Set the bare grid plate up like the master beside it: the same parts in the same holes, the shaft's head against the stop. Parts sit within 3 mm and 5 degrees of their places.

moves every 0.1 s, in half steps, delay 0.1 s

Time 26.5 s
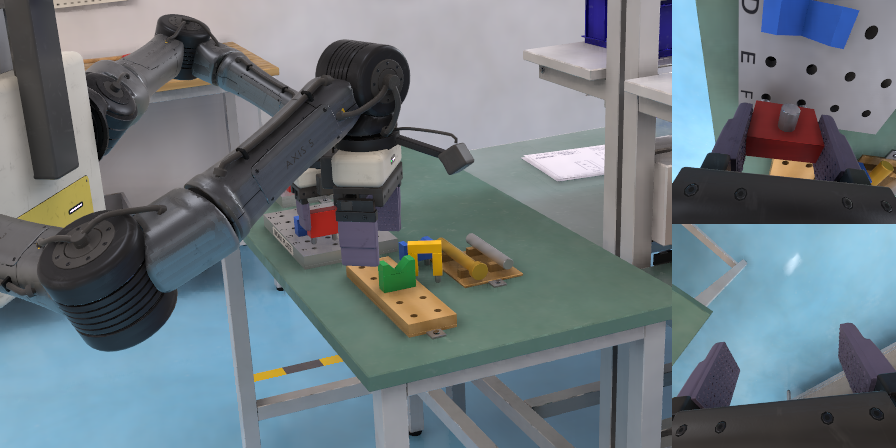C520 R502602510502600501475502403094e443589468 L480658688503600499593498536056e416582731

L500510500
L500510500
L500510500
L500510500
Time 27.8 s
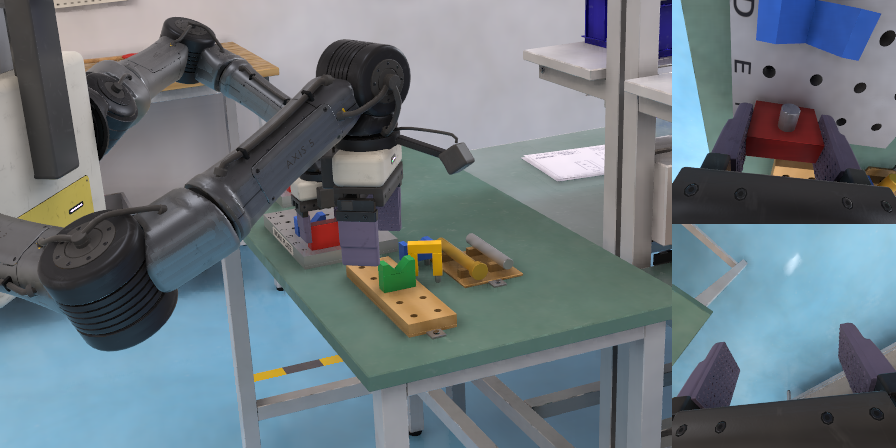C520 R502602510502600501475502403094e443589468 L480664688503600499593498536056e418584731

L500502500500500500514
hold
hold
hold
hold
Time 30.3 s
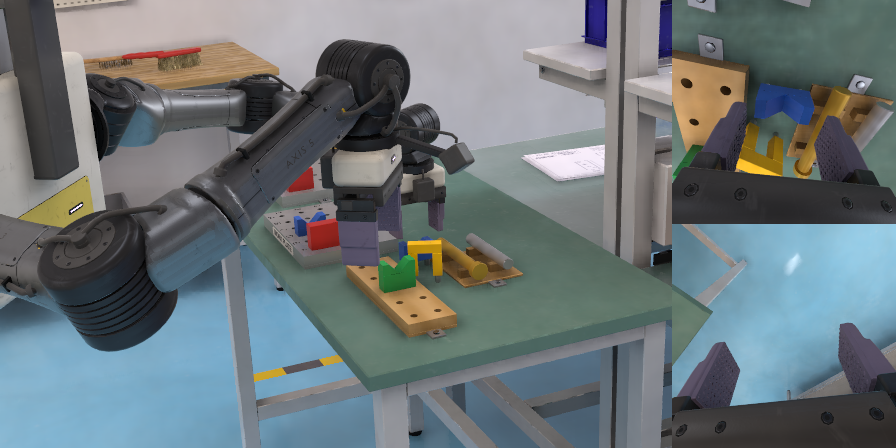C520 R502602510502600501475502403094e443589468 L521658672502600499592498539066e450608715

hold
L500512502
L500524502
L498536502e502504498
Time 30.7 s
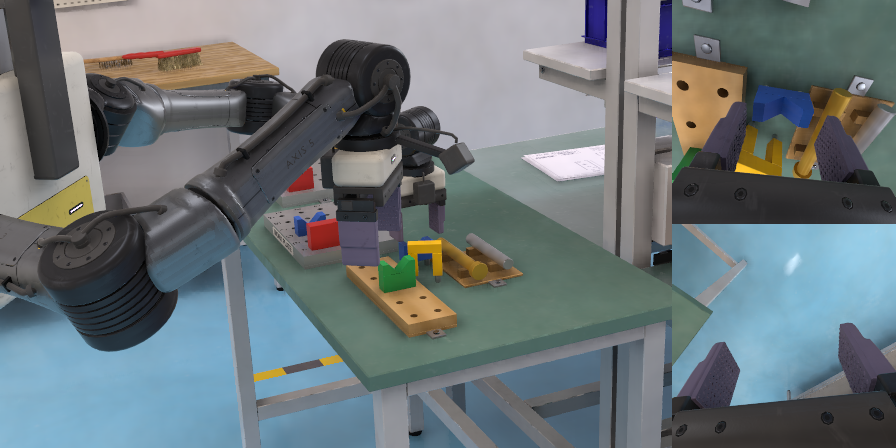C520 R502602510502600501475502403094e443590468 L521660673502600499592498539066e450609715

L498540502
L500532502
L500520500
hold
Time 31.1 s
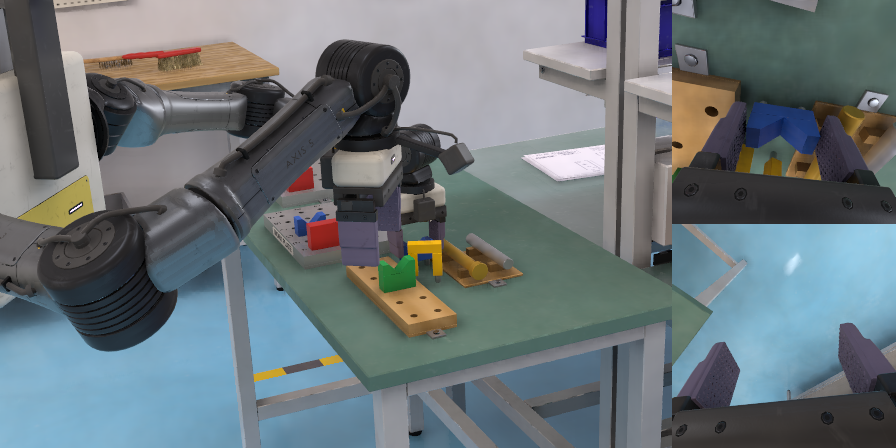C520 R502602510502600501475502403094e443589468 L521668673502600499592498539066e450610714

hold
L500500500500500500478
hold
hold
hold
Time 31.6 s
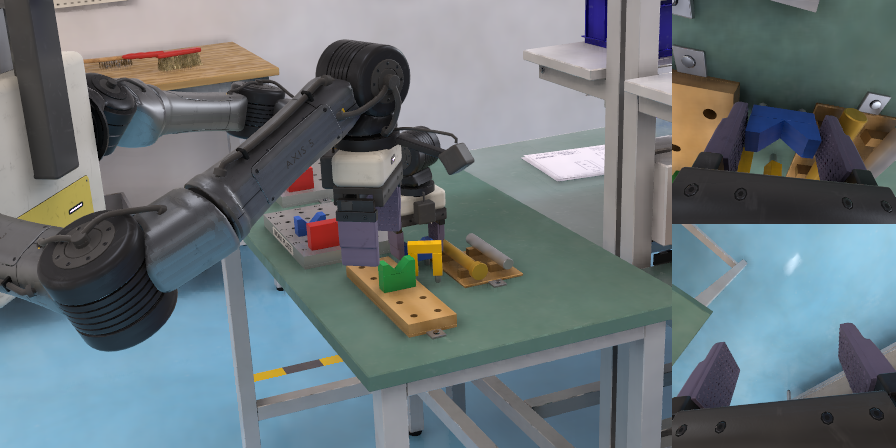C520 R502602510502600501475502403094e443589468 L521668673502600499592498539059e450611714

hold
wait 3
L500490500
L498478502
L491460509
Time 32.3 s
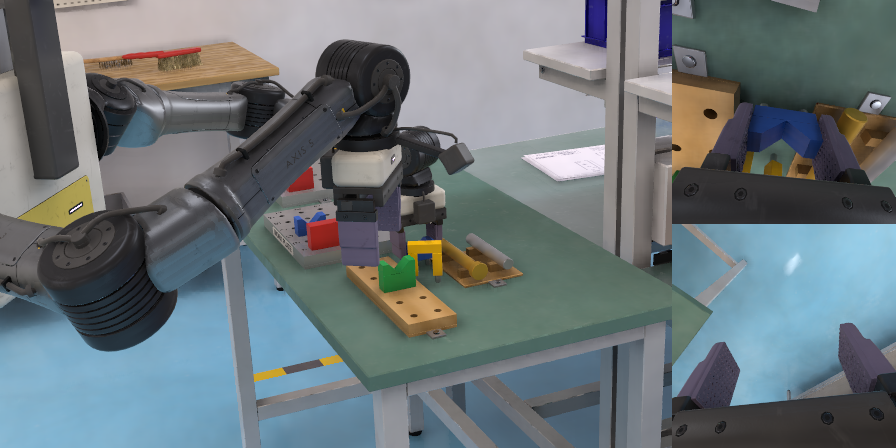C520 R502602510502600501475502403094e443589468 L521668673502600499592498539056e450610714

L482444518
L466436535
L450438549
L439446562
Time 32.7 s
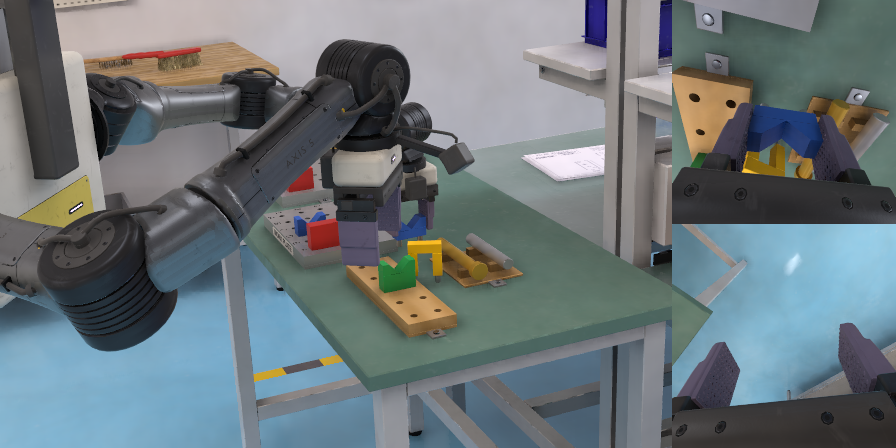C520 R502602510502600501475502403094e443589468 L518658675503600499592498539056e446605719

L434458569500502500500
L430468569
L430476567
L426484568
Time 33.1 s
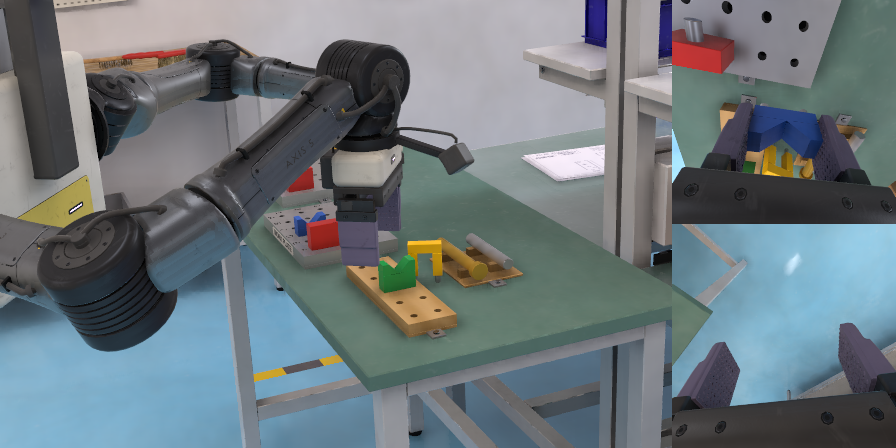C520 R502602510502600501475502403094e443589468 L502647691503600499592497538056e429592728

L424488566500502502500
L424492566e418442508
L426496568e418450504
L430504565
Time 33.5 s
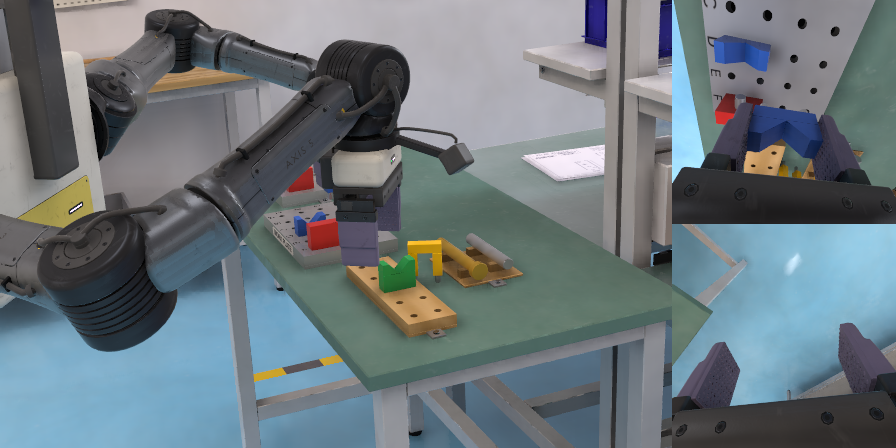C520 R502602510502600501475502403094e443590468 L486644706502600499593498538056e410578731

L432514565500502500500
L441526556
L451532545
L466538531
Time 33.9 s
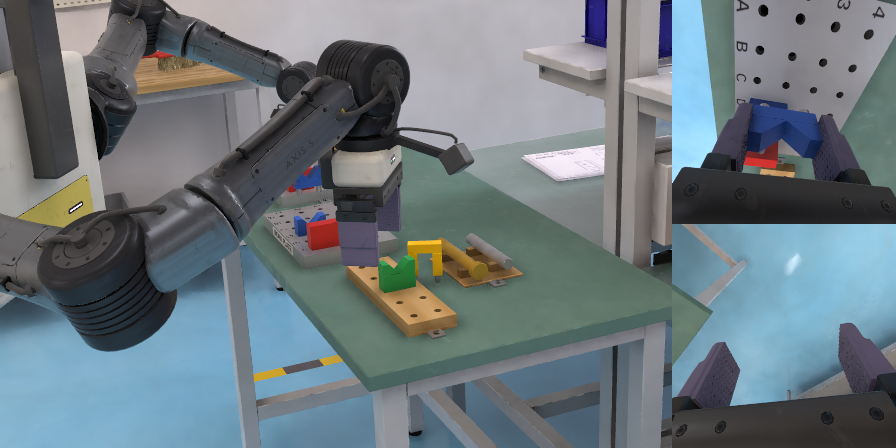C520 R502602510502600501475502403094e443589468 L471647720502600499593498537056e396569731

L478540519
L487538512
L495534507
L499524504
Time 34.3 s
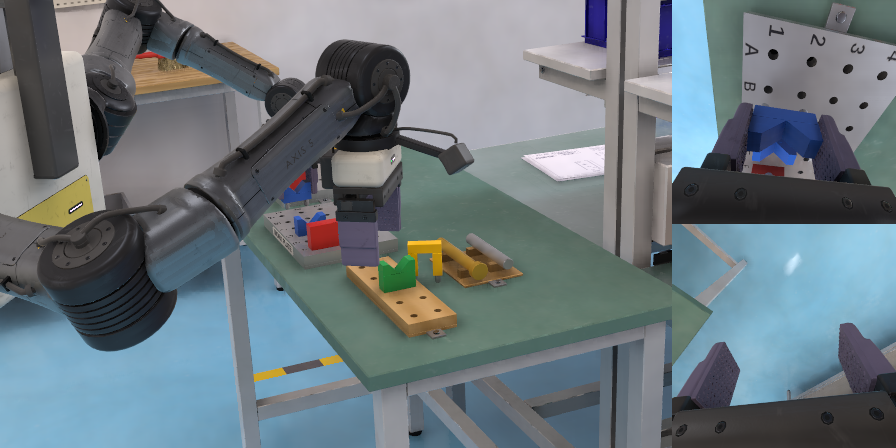C520 R502602510502600501475502403094e443589468 L465656724502600499593498537056e394568731

L500512502
L500504500
L500502500
hold
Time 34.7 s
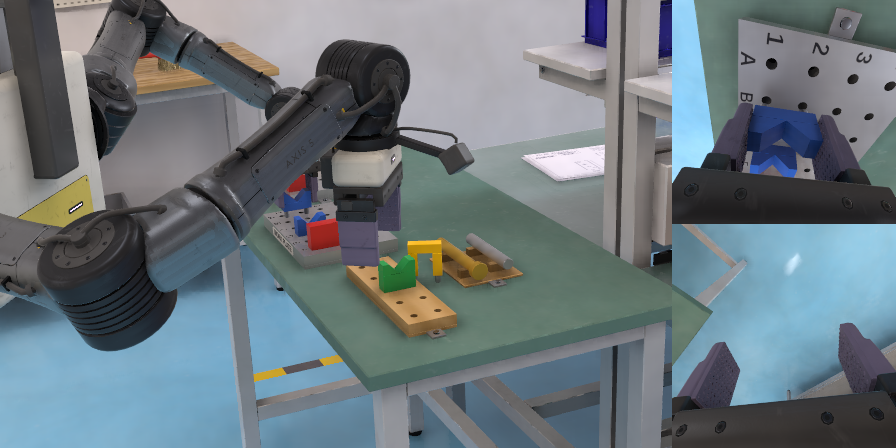C520 R502602510502600501475502403094e443589468 L465659725502600499593498537056e396569731

hold
hold
L500504502
L500508502
L502510502
